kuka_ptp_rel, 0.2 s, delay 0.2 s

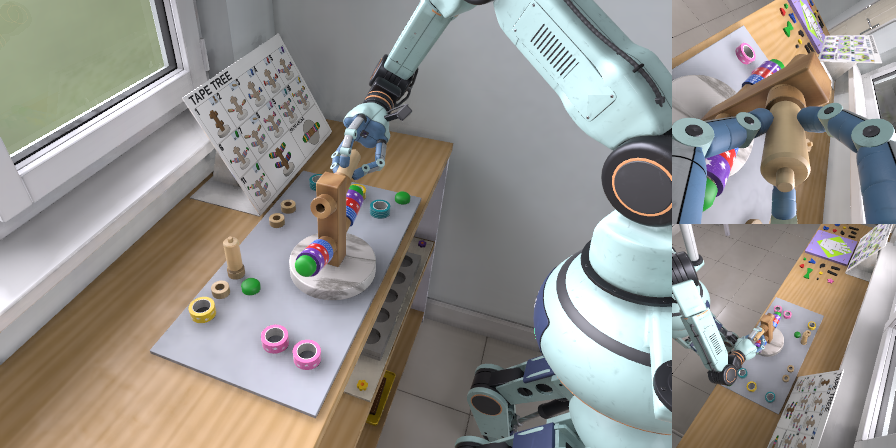R joints 31 45 92 57 94 -89, 440 -52 202, 0 95 -33, 90 14 42, 22, tips 0 -18 145, 17 10 146, -16 9 145. Torso joints 255. Base. Camera 146 674 708, 31 -71 -63, -92 -40 -1

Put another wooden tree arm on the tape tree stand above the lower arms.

PTP_REL {A1 0.06, A2 0.09, A3 -0.11, A4 -0.02, A5 0.09, A6 -0.01}
GRIP(32.2)
SET_thumb({thumb_x 0.0, thumb_y -8.2, thumb_z 0.4})
SET_index({index_x 6.6, index_y 3.7, index_z 0.5})
SET_middle({middle_x -6.5, middle_y 3.6, middle_z 0.5})
